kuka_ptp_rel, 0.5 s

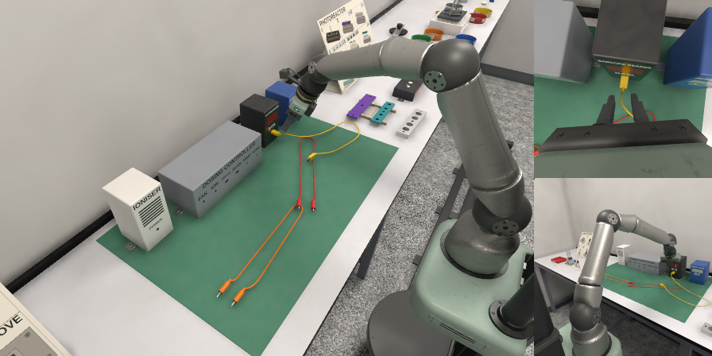R joints -18 30 -36 94 40 44 -49, 658 -48 895, 41 10 -91, 23 -97 0, 28. Torso joints 367. Base. Camera 177 762 1525, 42 -61 -68, -82 -57 0

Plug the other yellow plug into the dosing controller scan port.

PTP_REL {A1 13.41, A2 -3.17, A3 10.21, A4 1.20, A5 0.05, A6 12.20, A7 -35.89}
